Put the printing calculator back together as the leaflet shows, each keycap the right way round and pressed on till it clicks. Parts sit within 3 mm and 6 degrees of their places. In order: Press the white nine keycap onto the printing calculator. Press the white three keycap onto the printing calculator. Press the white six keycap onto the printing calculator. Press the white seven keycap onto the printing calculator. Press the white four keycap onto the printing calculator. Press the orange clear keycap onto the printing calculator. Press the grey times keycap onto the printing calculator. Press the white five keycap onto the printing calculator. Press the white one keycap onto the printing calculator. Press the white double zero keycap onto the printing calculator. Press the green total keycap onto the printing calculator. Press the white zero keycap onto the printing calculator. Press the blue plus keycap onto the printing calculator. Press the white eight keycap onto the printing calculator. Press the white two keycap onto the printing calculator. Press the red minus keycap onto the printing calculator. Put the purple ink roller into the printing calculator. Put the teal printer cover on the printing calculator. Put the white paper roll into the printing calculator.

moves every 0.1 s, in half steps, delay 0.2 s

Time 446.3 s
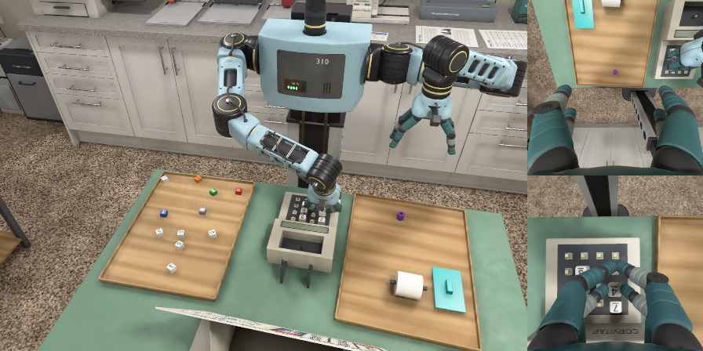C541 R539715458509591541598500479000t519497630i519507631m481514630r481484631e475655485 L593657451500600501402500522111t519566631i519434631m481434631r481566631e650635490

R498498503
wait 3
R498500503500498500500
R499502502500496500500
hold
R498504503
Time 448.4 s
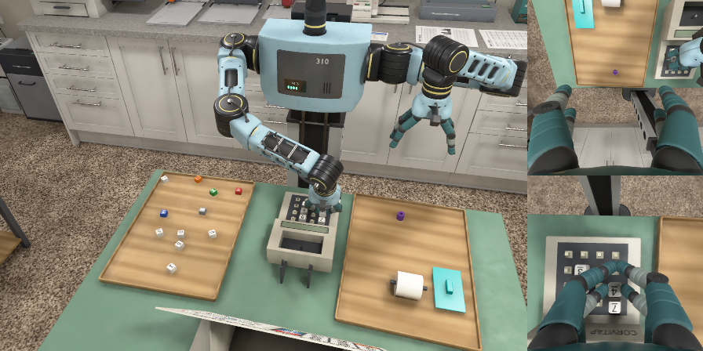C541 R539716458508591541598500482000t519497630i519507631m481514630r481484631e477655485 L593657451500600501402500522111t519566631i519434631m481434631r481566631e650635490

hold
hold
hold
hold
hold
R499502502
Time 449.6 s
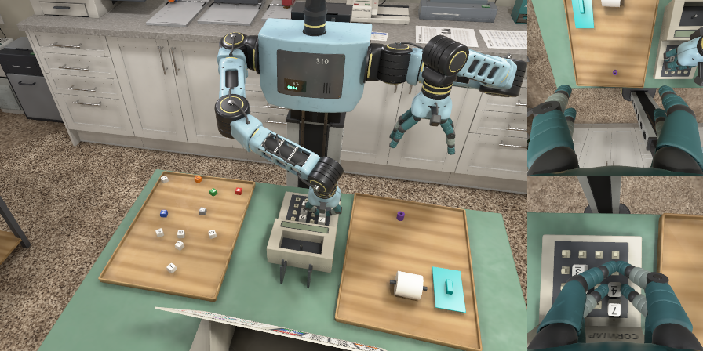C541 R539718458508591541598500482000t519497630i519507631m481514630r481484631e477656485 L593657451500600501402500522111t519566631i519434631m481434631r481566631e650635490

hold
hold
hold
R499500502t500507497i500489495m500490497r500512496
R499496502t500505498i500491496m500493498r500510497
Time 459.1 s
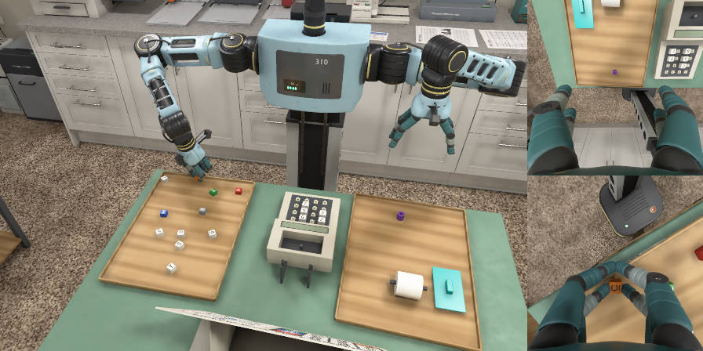C541 R443721504516597517573499432000t519496630i519507630m481516630r481486630e408644563 L593657451500600501402500522111t519566631i519434631m481434631r481566631e649636490

R508448502500470500500
R525452497500462500500
R543458491502456501500
R561472483502452501500
R573482476500452500500e497510412
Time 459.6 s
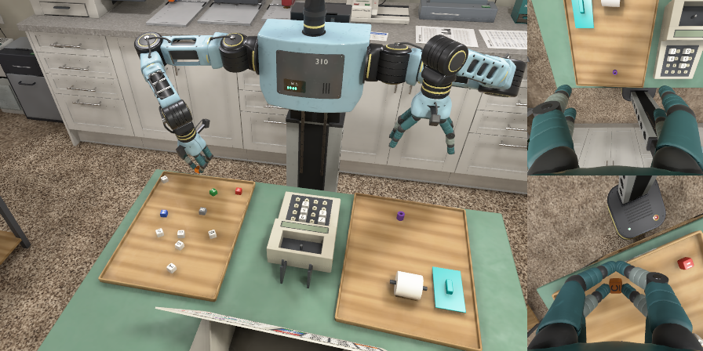C541 R447712504512597520586499449000t519496630i519507630m481516630r481486630e408644561 L593657452500600501402500522111t519566631i519434631m481434631r481566631e649636490

R581492474500452500500e501510401
R581494474500452500500
R581496474500452500500
R582494472500452500500
R584494473500452500500
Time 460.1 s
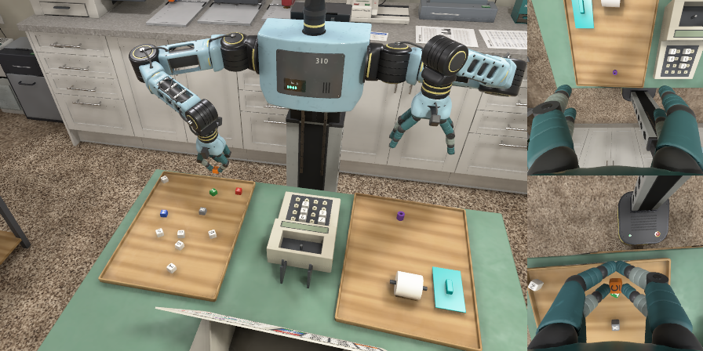C541 R462709498504597523598500481000t519496630i519507630m481516630r481486630e408646541 L593657451500600501402500522111t519566631i519434631m481434631r481566631e650635490

R585496474499452497500
R583496475499452497500e546508397
R583498475499452497500
R581498474498452499500
R582498472498450499500
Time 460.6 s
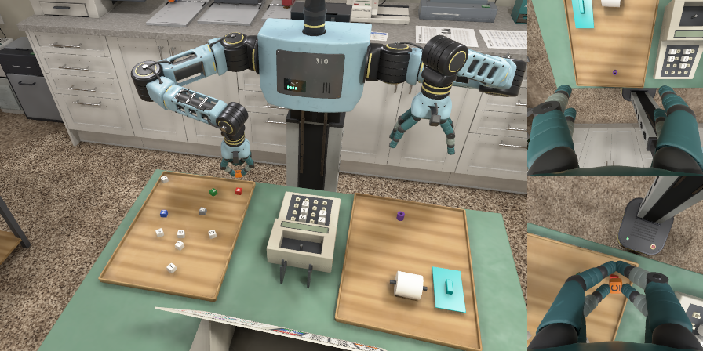C541 R479709492496597524599500515000t519496630i519507630m481516630r481486630e416649519 L593657451500600501402500522111t519566631i519434631m481434631r481566631e650636490

R582496472498450499500
R584498473498452499500
R584498473500452500500
R583500470500452500500
R584500469499452497500
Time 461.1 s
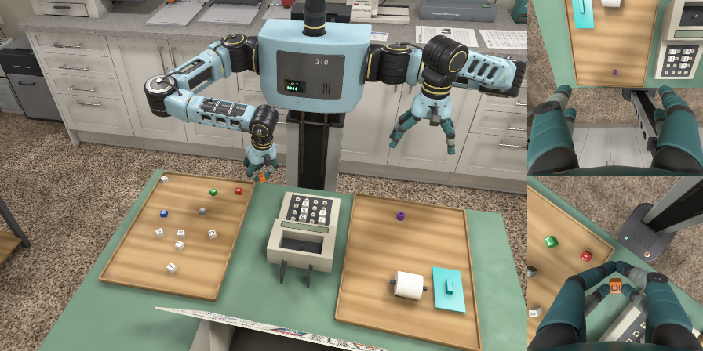C541 R496708486488597521588500548000t519496630i519507630m481516630r481486630e431651501 L593657451500600501402500522111t519566631i519434631m481434631r481566631e650636490

R582498468499452497500
R582496468498452499500e590492451
R581496469498452499500e590490458
R583496470498452499500e592490464
R583498470498452499500e590492470
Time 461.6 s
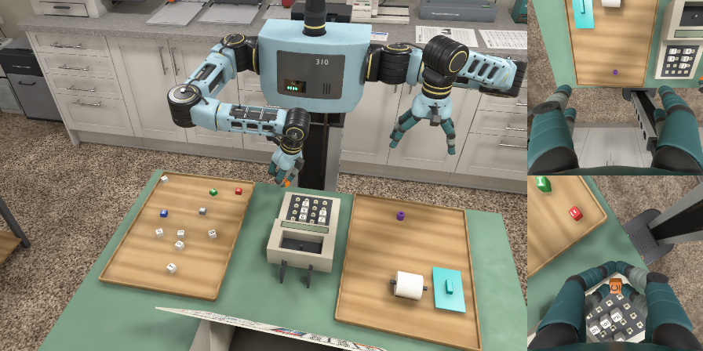C541 R513708479482597517566500575000t519496630i519507630m481516630r481486630e449650489 L593657451500600501402500522111t519566631i519434631m481434631r481566631e650635490

R579498470498450499500
R572498469499452497500
R565500469499454497500
R559502472497458498500
R550510479497468498500
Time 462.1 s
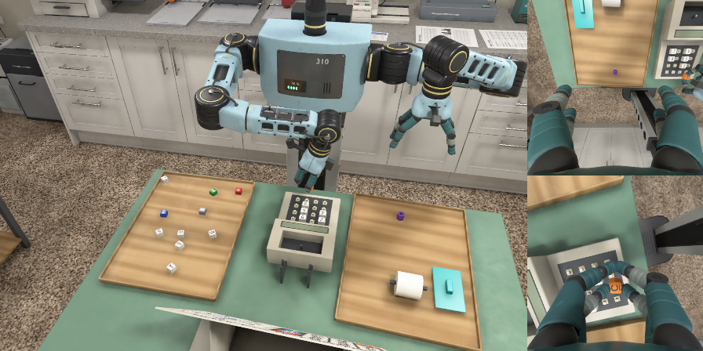C541 R529708472477597510537499593000t519496630i519507630m481516630r481486630e467649484 L594657451500600501402500522111t519566631i519434631m481434631r481566631e650635490

R541516485498478499500
R528522491498488499500
R516524496
R507520500
R502514501
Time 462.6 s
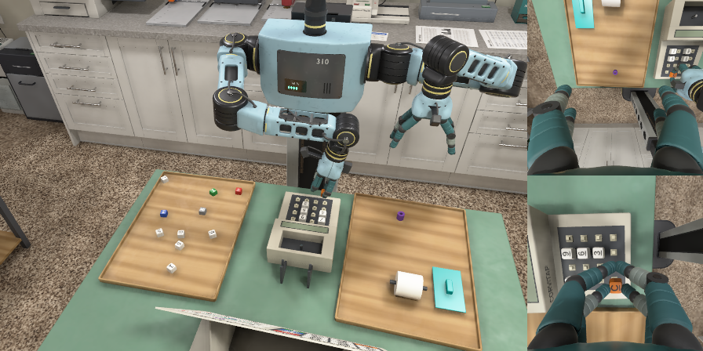C541 R538711469476597506522499598000t519496630i519507630m481516630r481486630e477650484 L594657451500600501402500522111t519566631i519434631m481434631r481566631e650635490

R501512503
R498512503
R498510503
R499508502
R499506502
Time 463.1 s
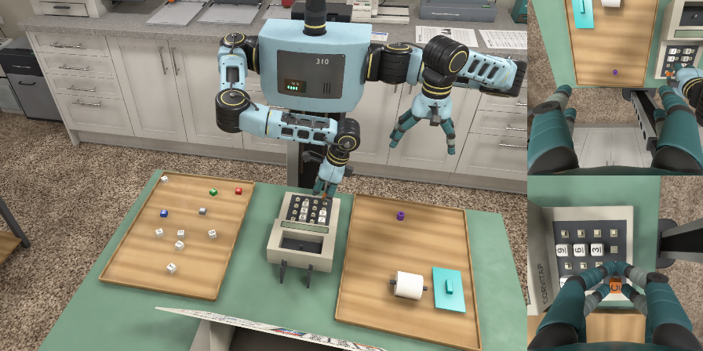C541 R538714469477597505522500598000t519496630i519507630m481516630r481486630e477651484 L593657451500600501402500522111t519566631i519434631m481434631r481566631e650635490

R499504502
hold
hold
hold
hold
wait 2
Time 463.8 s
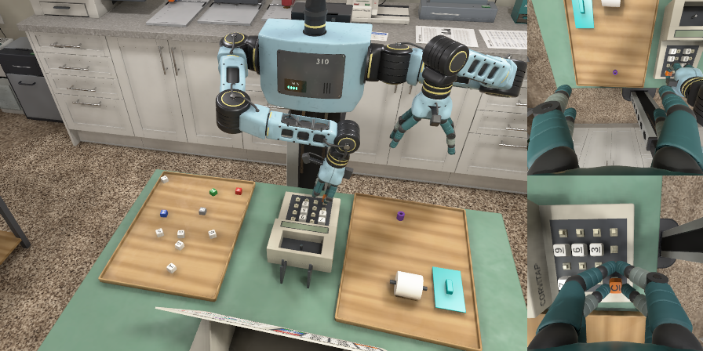C541 R538715469477597505522500598000t519496630i519507630m481516630r481486630e477652484 L593657451500600501402500522111t519566631i519434631m481434631r481566631e650635490

hold
R496500502
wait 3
R496500502
R493500503
R493502503
hold
hold
